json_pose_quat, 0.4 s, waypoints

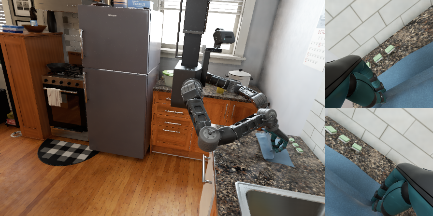R 548 -331 982, -1 1 -100, 100 -3 -1, 0, tips 16 41 124, 22 52 126, 2 48 124, -12 47 122. L 565 -121 983, -1 1 -100, -100 2 1, 0, tips 15 -41 125, 22 -52 126, 3 -54 126, -12 -47 122. Base. Camera 54 -1400 1597, -14 91 -40, 98 18 7
{"right": {"position": [0.548, -0.331, 0.982], "rotation": [0.006, -0.717, -0.697, 0.001], "gripper": 0.000, "thumb": [0.016, 0.041, 0.124], "index": [0.022, 0.052, 0.126], "middle": [0.002, 0.048, 0.124], "ring": [-0.012, 0.047, 0.122]}, "left": {"position": [0.565, -0.121, 0.983], "rotation": [0.001, -0.698, 0.716, 0.007], "gripper": 0.000, "thumb": [0.015, -0.041, 0.125], "index": [0.022, -0.052, 0.126], "middle": [0.003, -0.054, 0.126], "ring": [-0.012, -0.047, 0.122]}, "base": [0.000, 0.000, 0.000]}

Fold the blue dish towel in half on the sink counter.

{"right": {"position": [0.587, -0.333, 0.959], "rotation": [0.002, -0.722, -0.692, 0.000], "thumb": [0.022, 0.081, 0.100], "index": [0.018, 0.024, 0.111], "middle": [0.005, 0.039, 0.118]}, "left": {"position": [0.608, -0.119, 0.959], "rotation": [0.003, -0.695, 0.719, 0.003], "thumb": [0.021, -0.083, 0.099], "index": [0.018, -0.026, 0.112], "middle": [0.005, -0.040, 0.118]}}
